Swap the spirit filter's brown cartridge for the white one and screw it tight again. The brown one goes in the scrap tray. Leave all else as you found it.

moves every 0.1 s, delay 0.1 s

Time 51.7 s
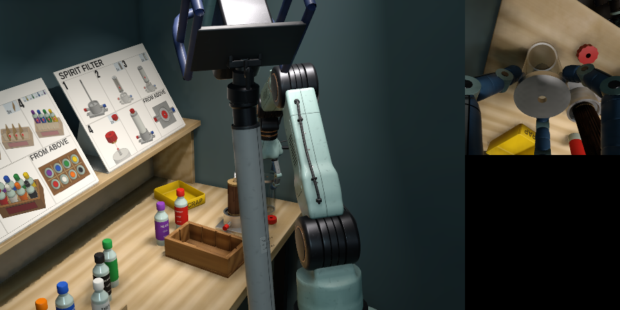C522 R526687658500600500452500412055t500464646i531517646m469519647e536588580

R500486500i510506500m492504500
R500477499500505501500i507504500m495503500
R499472499499511502500t500501500i500500501m501500500
R496470496498519504500t500507499i491495499m508495499
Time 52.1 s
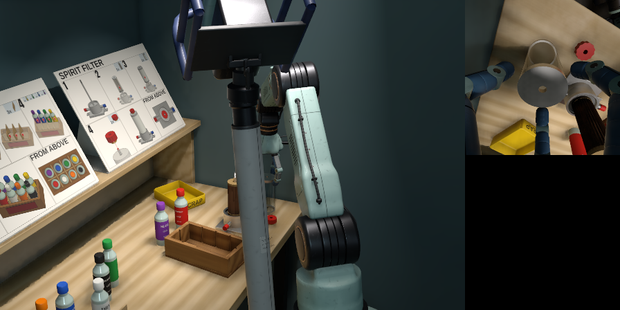C522 R526680658499600500447500415074t500455646i539523646m461522647e537585577

R492473493498526505500t500504500i496498500m504498500
R488478489498529505500t500505500i494497499m506496499
R483481485498530505500t500500501i501501501m499501501
R481486482498530505500
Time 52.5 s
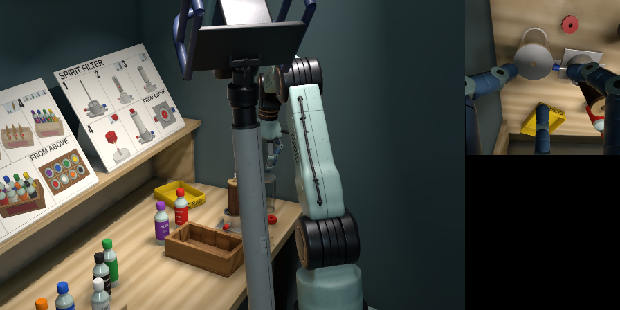C522 R522669654492600499419493442061t500461646i533519646m467519646e537581571

R480490481498529505500
R479493480498528506500i501500500
R478495480498529506500
R479497480498529505500
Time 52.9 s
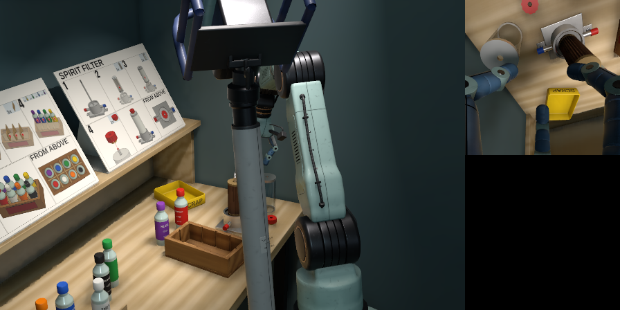C522 R512665645484599503403484483063t500460647i534520647m465520647e537575561

R479500480498528505500
R481503482498526505500
R486507486498522504500
R490514491498519504500
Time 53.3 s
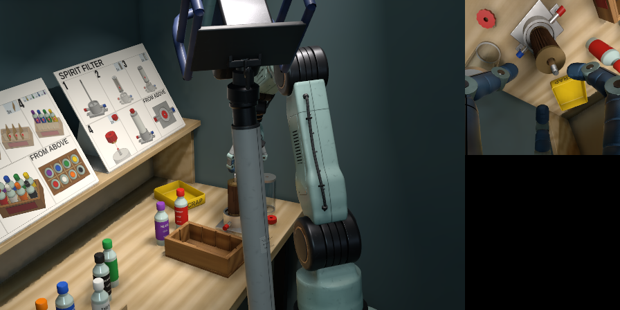C522 R504665637479597508406477524064t500460647i535520647m465520647e537572554

R495520495499515503500
R498524498500509502500
R499526499
R500521500
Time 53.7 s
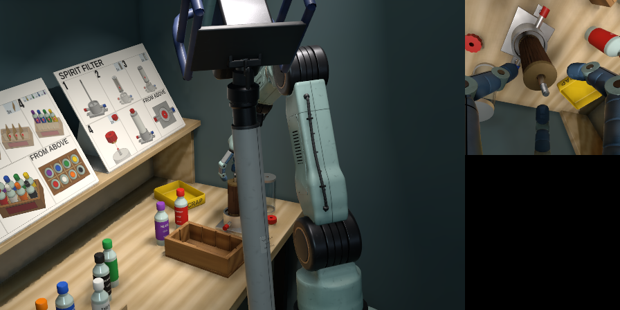C522 R501674635477597511413474541064t500460647i535520647m465520647e536573556

R500513500t500505500i496498500m505497500
R500507499
Rt500505500i496498500
Rt500505500i496497500m505497500
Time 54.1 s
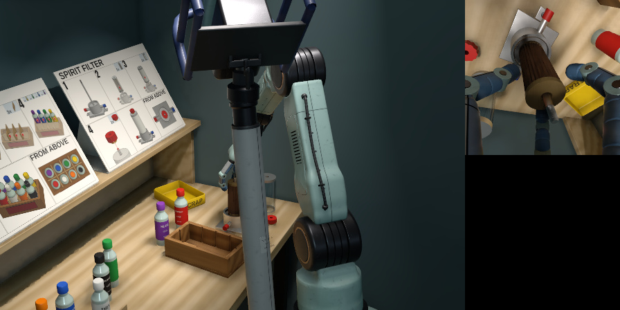C522 R501679635476597511413474541056t500464647i532518647m469518647e535574557

Rt500505500i496497500m505497500
Rt500505500i496497500m505497500
Rt500505500i495498500m505497500
Rt500505500i495498500m505497500
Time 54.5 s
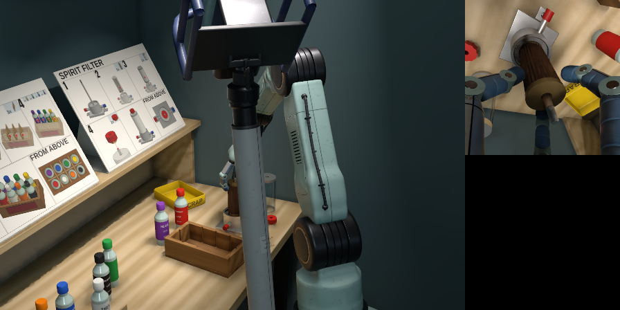C522 R501679635476597511413474541044t500470647i527515647m474515647e535574557

Rt500505500i495498500m505497500
Rt500500499i498499500m501499499
Rt500506498i492495497m509494496
Rt500513495i485491493m517490492
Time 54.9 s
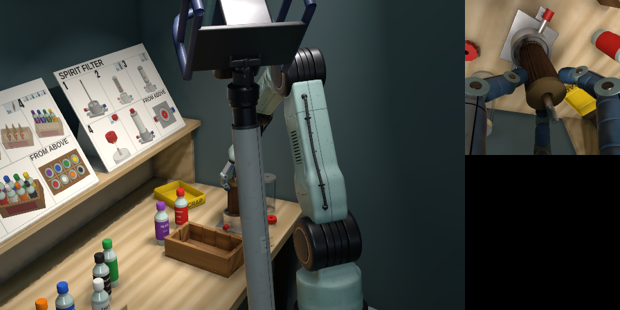C522 R501679635476597511413474541039t500472647i525514647m476513647e535574557

Rt500518493i479488490m522487489
Rt500512496i486492494m516492493
R500500500
hold
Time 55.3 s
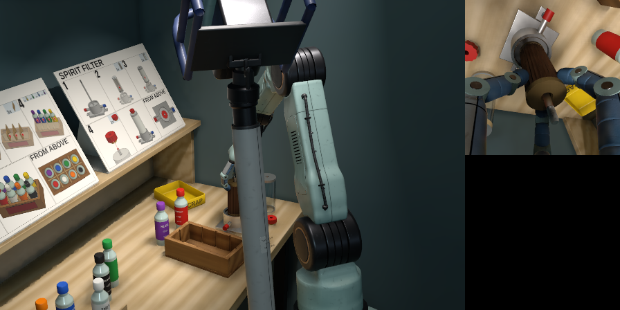C522 R501679635477597511413474541037t500474646i524513646m477513647e535574557

hold
R500492500
R500482500
R500469500
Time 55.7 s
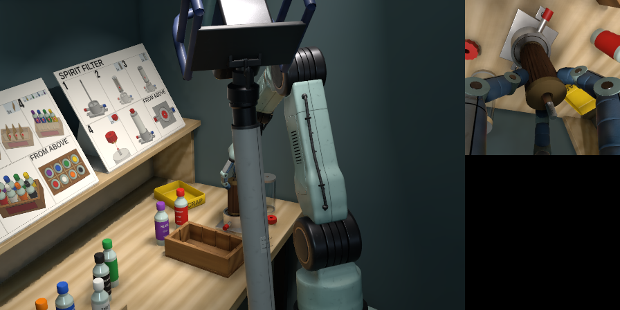C522 R501676635477597511413474541037t500474646i524513646m477513647e536573555

R500459501
R500452500t500513495i483492493m517491492
R500449500t500515494i481491491m519490491
R500453500t500516493i479490490m521489489
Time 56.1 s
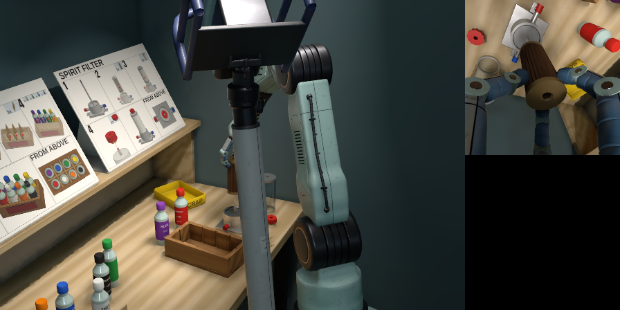C522 R501655635477597512413474541037t500474646i524513646m477513647e538570548

R499460501499500500500
R497471504
R493482508
R485491517
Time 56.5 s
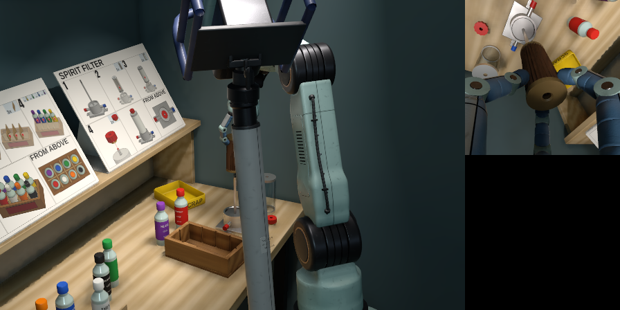C522 R500642637477597511413474541036t500475646i524514646m477512646e538570548

R476496526
R469501534
R465505538t500513495i481490491m520491491
R465511538t500515494i479489490m522490490
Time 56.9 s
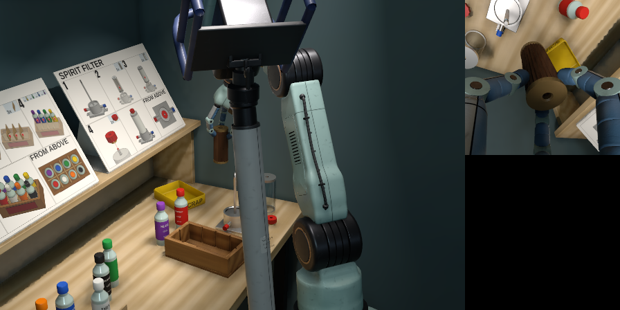C522 R488641651477597510412475541036t500475646i524514646m477512646e532577563

R466516537
R468524535
R471532531
R477540525
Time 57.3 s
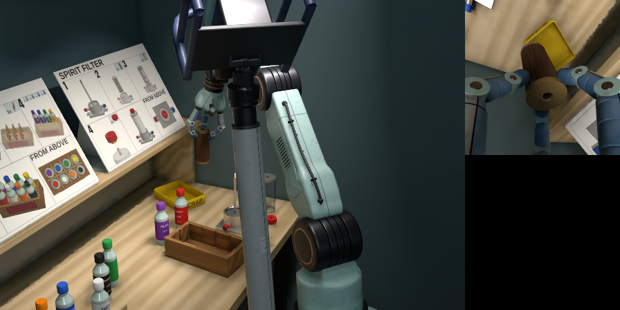C522 R473651666477597510412475541036t500475646i524514646m477512646e522592580

R482545520
R489546513
R494545508
R497535503
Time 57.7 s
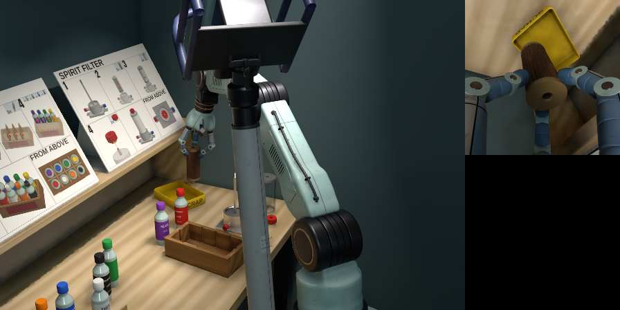C522 R468671672477597510412475541036t500475646i524514646m477512646e518602587

R499522501
R500511500
Rt500510496i485492493m516494493
hold
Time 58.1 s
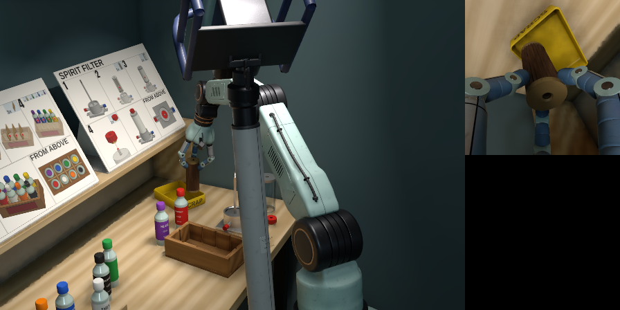C522 R467677673477597511413474541036t500475646i524514646m477513646e518603588

hold
R499506498
R497514497
R498520498
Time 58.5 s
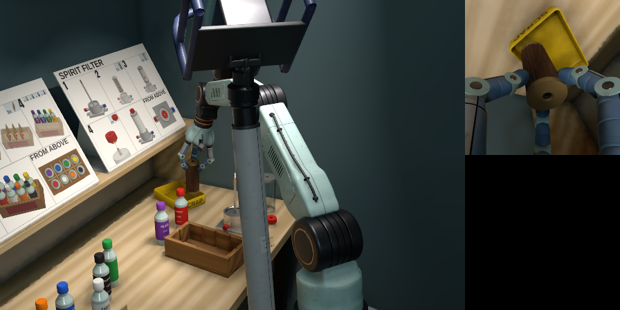C522 R467680672477597511413474541037t500475646i524514646m478513646e517603588

R499523499
R500519500
R500512500
R500506500i483493493
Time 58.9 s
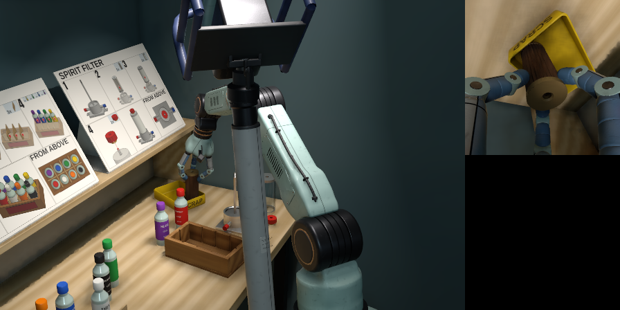C522 R467688672477597511413474541037t500475646i525514646m478513646e517605589

hold
Rt500511496i481492492m518492492
Rt500512495i480490491m520491491
Rt500510496i484492493m516493493
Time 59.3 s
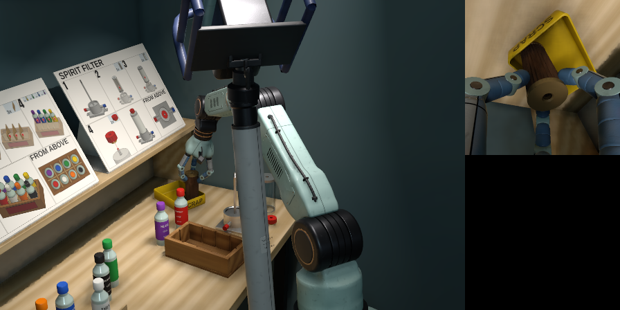C522 R467688672476597511413474541036t500476646i524514646m478514646e517605589

Rt500503499i494497498m506497498
R500501500500501500500t500499500i501500500m499500500
Rt500496500i503501500m497501500
R500500500t500494500i504502500m496502500
R500493500t500483501i513507500m486508500
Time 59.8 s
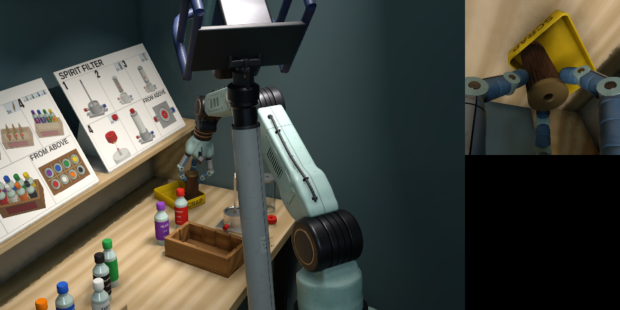C522 R467689672477597511413474542043t500472646i527516646m475515647e517605589

R500483500500499500500t500486501i511506500m488507500
R501470498500499499500i507504500m491505500
R503461495499500498500t500501500i498499500m501499500
R509459488498500497500
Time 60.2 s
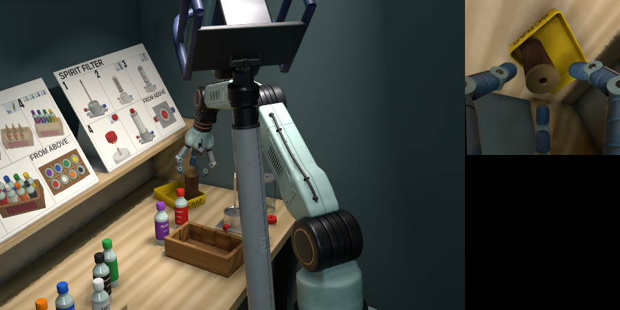C522 R467677671478597511412475541067t500459647i536521646m464521647e517602587

R516461479498500497500
R523467470498500497500
R527476464498500496500
R530483460498500496500
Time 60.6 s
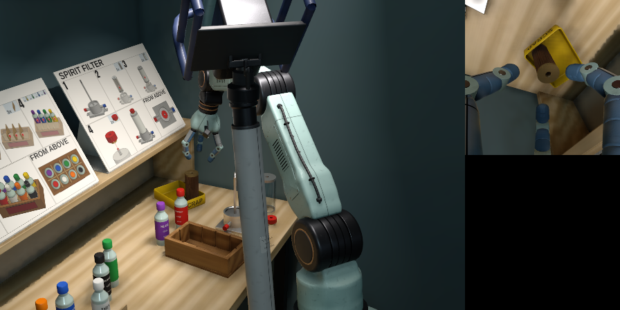C522 R477662658482598509411480542060t500462647i533519647m467519647e523588575

R531489459498500496500
R533493458498500496500
R533496456497500495500
R533499456497500495500
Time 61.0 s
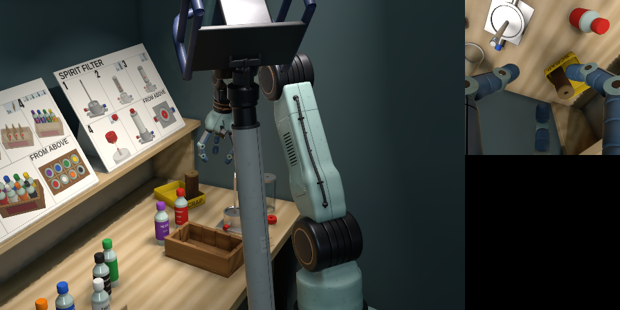C522 R491659640488599507410486542060t500462647i533519647m467519647e531575559

R532502457497500496500
R533505457497500496500
R533508458497500496500
R531512459498500496500
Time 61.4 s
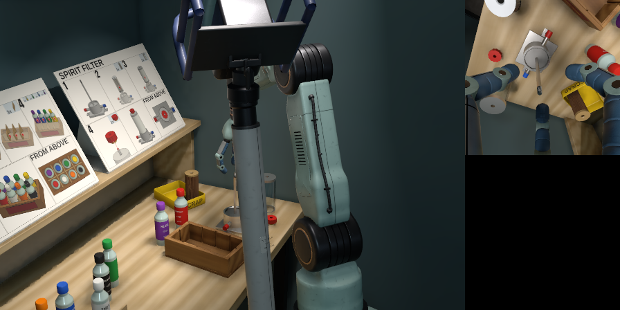C522 R505661621493600504410492543060t500462647i533519647m467519647e538568543

R529517461498500495500
R525525467497500496500
R518530476497500496500
R510526487
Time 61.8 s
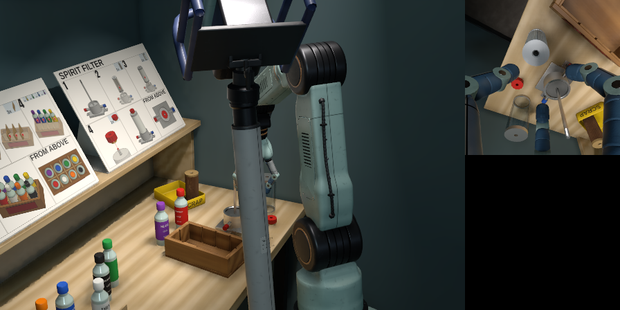C522 R516671607498600501410498543060t500462647i533519647m467519647e542566535

R504519494499500498500
R501510498
hold
hold
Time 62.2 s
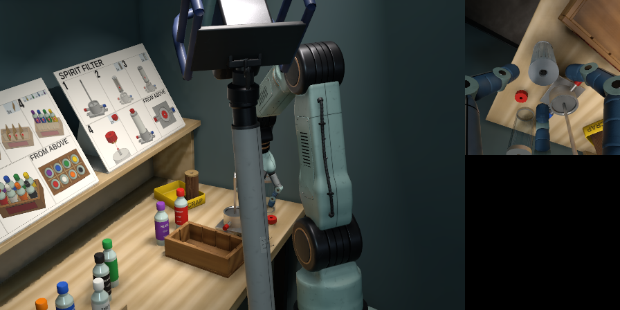C522 R517676605500600500410500543060t500462647i533519647m467519647e541567537

hold
R500508500
R499516500
R499522500
R500523500
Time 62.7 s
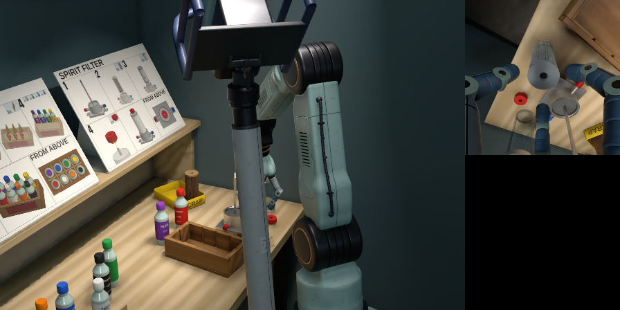C522 R516681605500600500410500543060t500462647i533519647m467519647e540567540

R500520500
R500514500
R500508499
hold
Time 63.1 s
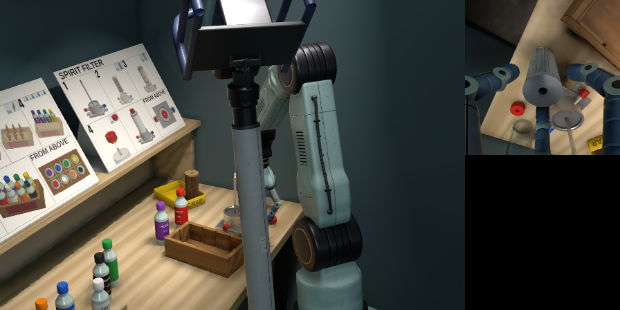C522 R516689605500600500410500543060t500462647i533519647m467519647e538569544

hold
Rt500505500i496497500m505497500
hold
Rt500505500i496497500m505497500
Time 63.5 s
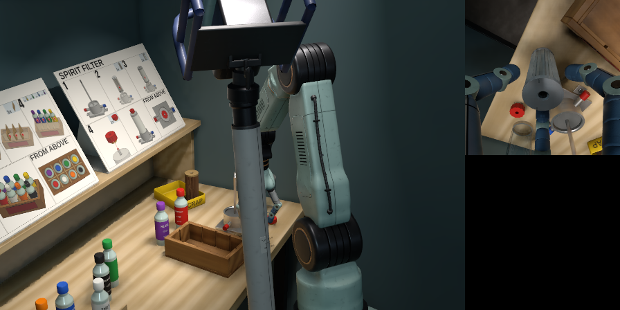C522 R516689605500600500410500543053t500465647i530517647m470517647e538569544

Rt500505500i496498500m505497500
Rt500505500i496498500m505497500
Rt500505500i496498500m505497500
Rt500505500i496498500m505497500
